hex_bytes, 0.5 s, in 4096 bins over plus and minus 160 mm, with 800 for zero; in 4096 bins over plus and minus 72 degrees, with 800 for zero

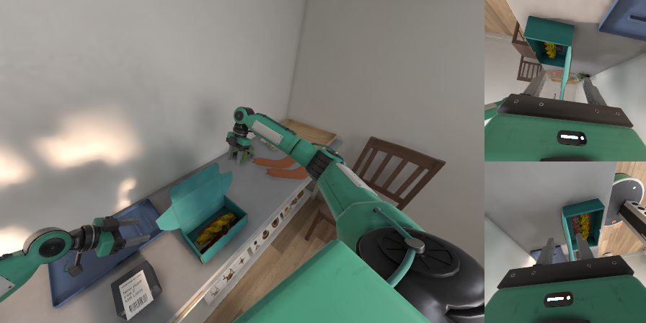R -39 486 625, -23 94 -25, 69 -2 -73, 44. L -344 535 304, 55 64 54, -71 1 71, 76. Base. Camera 764, 0 62 78, 100 0 0

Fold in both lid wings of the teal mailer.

7717B28407FC7F77CD99D7B089D8807FB7E18084F6800800800
